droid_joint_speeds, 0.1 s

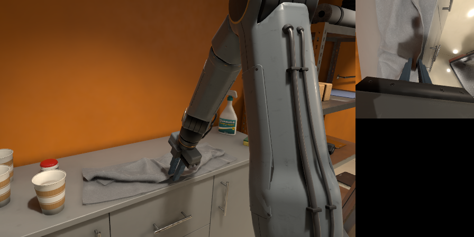R joints 66 16 121 25 21 44, 341 -512 894, 30 -30 -90, -67 61 -43, 20. Torso joints 548. Camera 190 274 1349, 17 -94 -28, -98 -19 3

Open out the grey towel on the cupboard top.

[0.00, 0.00, 0.00, 0.00, 0.00, -0.01, 0.74, 0.000]
